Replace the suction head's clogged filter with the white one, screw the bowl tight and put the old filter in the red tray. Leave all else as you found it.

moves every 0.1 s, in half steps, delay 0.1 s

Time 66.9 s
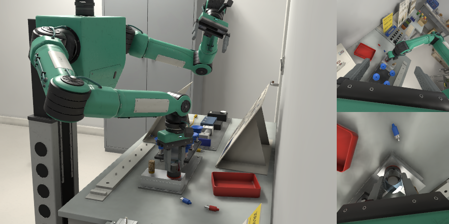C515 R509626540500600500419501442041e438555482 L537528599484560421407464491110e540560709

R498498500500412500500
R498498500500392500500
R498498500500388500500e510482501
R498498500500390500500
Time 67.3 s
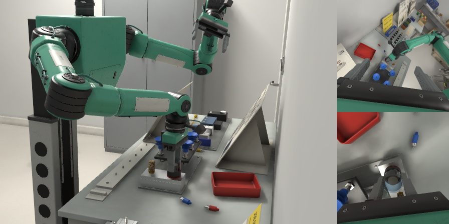C515 R509626540500600500479500402041e440552482 L537528599484560421407464491110e540560709

R498498500500390500500
R498498500502388500500
R498498500502388500500e508484501
R498498500502388500500
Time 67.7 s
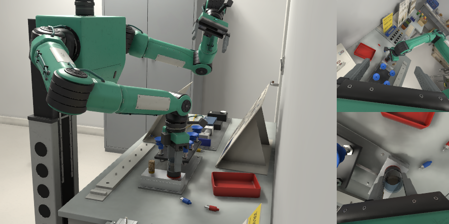C515 R509625540500600499559500419041e441549482 L537528599484560421407464491110e540560709

R498498500502390500500
R498498500502390500500
R498498500502388500500e506486500
R498498500504388500500
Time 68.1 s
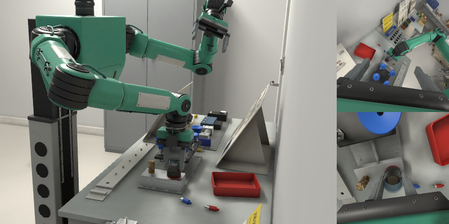C515 R509625540500600499599500489041e442546482 L537528599484560421407464491110e540560709

R498498500504388502500
R498498500502388502500
R498498500502390502500e510486503
R498498500502390502500
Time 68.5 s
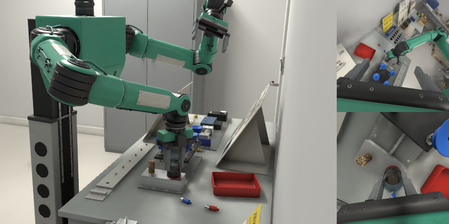C515 R509625540501600500575500567041e442543482 L537528599484560421407464491110e540560709

R498498500502388502500
R498498500502388502500
R498498500502390502500e508488503
R498498500502390500500
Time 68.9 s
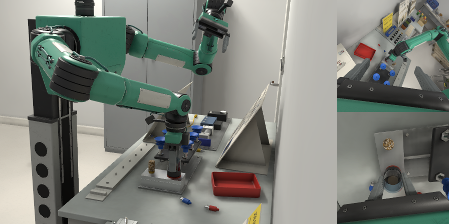C515 R509625540500600500501500600041e443541482 L537528599484560421407464491110e540560709

R498498500502396500500
R498498500502434500500
hold
hold
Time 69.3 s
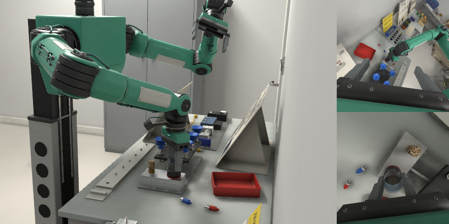C515 R509625540500600500453501588041e444540482 L537528599484560421407464491110e540560709

hold
R498498500500500502511
hold
R498498502502500500500
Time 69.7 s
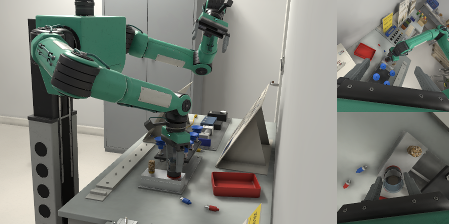C515 R509625540500600499452500588052e444540482 L537528599484560421407464491110e540560709

hold
R498498502500526500500e506496502
R498498502500570500500
R498498502498600500500
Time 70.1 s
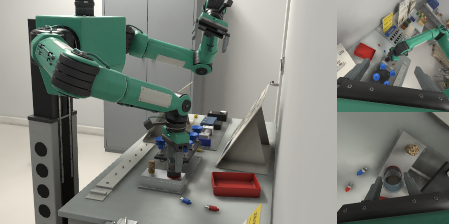C515 R509625540500600500475500597052e444540482 L537528599484560421407464491110e540560709

R496500500498610500500
R498498500500610500500
R498498502500610500500e498510500
R500498502498612500500
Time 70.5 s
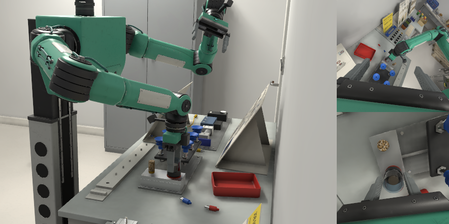C515 R509625540500600500554500584052e443542482 L537528599484560421407464491110e540560709

R498498502498612500500
R498500502500610500500
R498498502500610500500e498510500
R498498500500612500500
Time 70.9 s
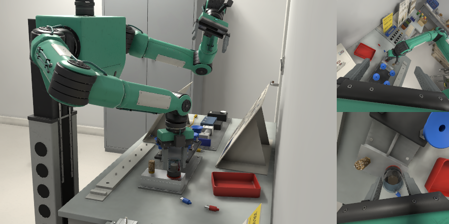C515 R509625540500600500599500516052e442545482 L537528599484560421407464491110e540560709

R500498502498612500500
R498500502498610500500
R498498502500610500500e500510502
R498498500500612500500
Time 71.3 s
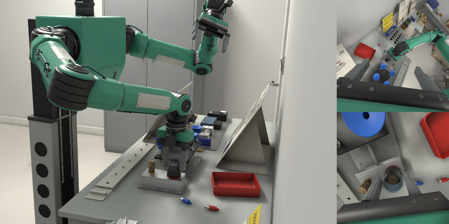C515 R509625540500600500578500437052e441548481 L537528599484560421407464491110e540560709

R498498500498612500500
R498498502498610500500
R500498502498610500500
R498500502500612500500e500510502
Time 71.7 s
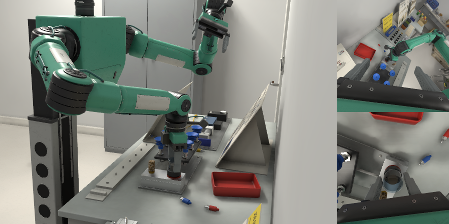C515 R509625540500600500506500400052e440551482 L537528599484560421407464491110e540560709

R498498502500612500500
R498498500498610500500
R498498500498610500500
R498498502500586500500
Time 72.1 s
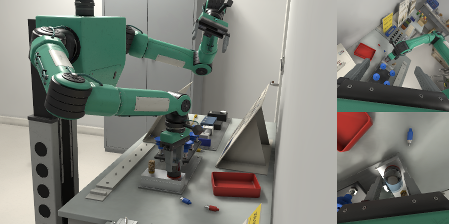C515 R509625540500600500430500429052e439554482 L537528599484560421407464491110e540560709

R498498502500542500500
hold
hold
R500498502500500500460
R498498502500500500460
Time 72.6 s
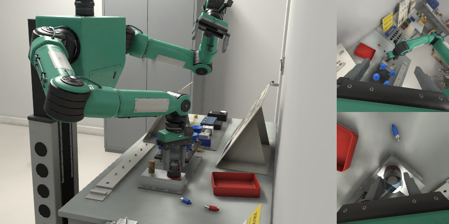C515 R509625540500600500418500443052e439555482 L537528599484560421407464491110e540560709

R498498500500500500460
R498498500500500500490
R498498500500474500490
R498498500500430500490e508486501
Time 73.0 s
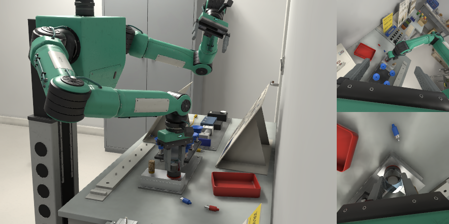C515 R509625540500600500419500441042e439555482 L537528599484560421407464491110e540560709

R498498500500400500500
R498498500500390500500
R498498500502390500500
R498498500502390500500e508484501
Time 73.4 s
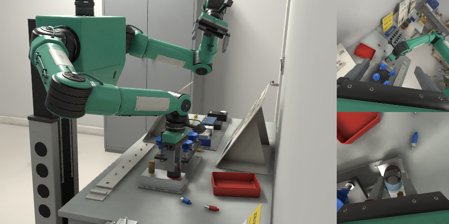C515 R509625540500600500479500402042e440551482 L537528599484560421407464491110e540560709

R498498502502388500500
R498498502502388500500
R498498500502388500500
R498498500502388500500e508482501
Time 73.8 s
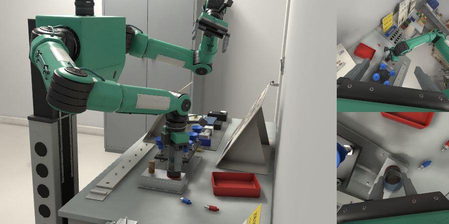C515 R509625540500600499559499419042e441548482 L537528599484560421407464491110e540560709

R498498500502390500500
R498500500502390500500
R498500500502388502500
R498500500502388502500
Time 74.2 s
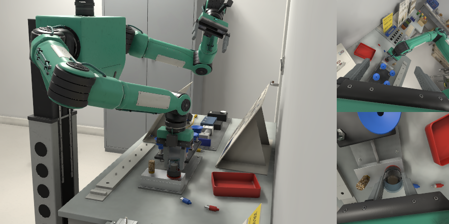C515 R509625540501600499599499489042e442545482 L537528599484560421407464491110e540560709

R498500500502388502500
R496500500502388502500e508488503
R496500500502390502500
R498500500500390502500
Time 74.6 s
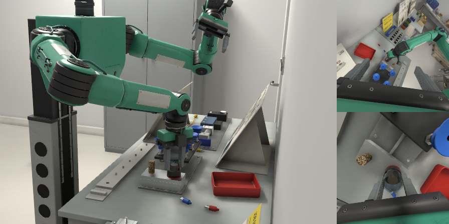C515 R509625540501600500574500567042e442543482 L537528599484560421407463491110e540560709

R498500500500388500500e510486503
R498500500500388500500
R498500500500390502500
R498500500500390500500
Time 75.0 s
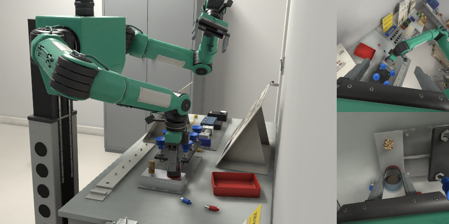C515 R509625540500600500500500600042e444540482 L537528599484560421407464491110e540560708

R498500500502414500500
R498500500500458500500
R498500500500488500500
hold
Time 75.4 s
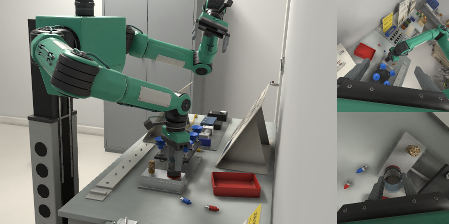C515 R509625540500600500453501588042e444539482 L537528599484560421407464491110e540560708

hold
R498500500500500500510
hold
hold
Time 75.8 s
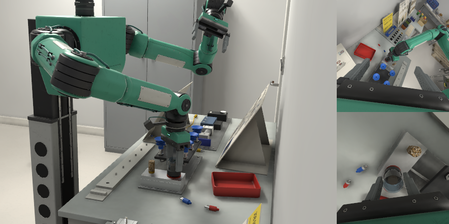C515 R509625540500600500452501588052e444540482 L537528599484560421407464491110e540560708

hold
R498498502500524500500
R498498502500566500500e504502502
R498498502500594500500
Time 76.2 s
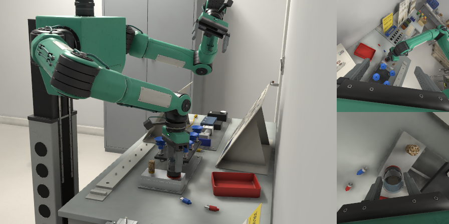C515 R509625540500600500473500596052e444540482 L537528599484560421407464491110e540560708

R498496502500600500500
R498498500500602500500
R498498500500602500500
R498498502500602500500e502508502
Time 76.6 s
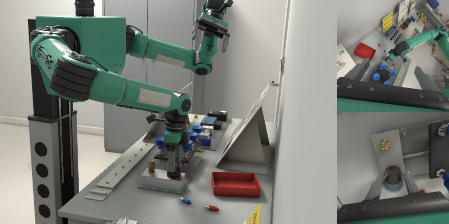C515 R509625540500600500547500588052e442542481 L537528599484560421407464491110e540560708

R498498502498602500500
R498498502498602500500
R498498502500604500500
R500498502500604500500
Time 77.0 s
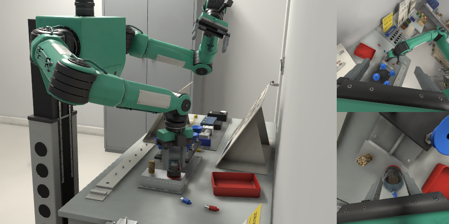C515 R509625540500600500595500530052e442545481 L537528599484560421407464491110e540560708

R498500500500602500500e502506502
R498500502500602500500
R498498502498602500500
R498498502498602500500
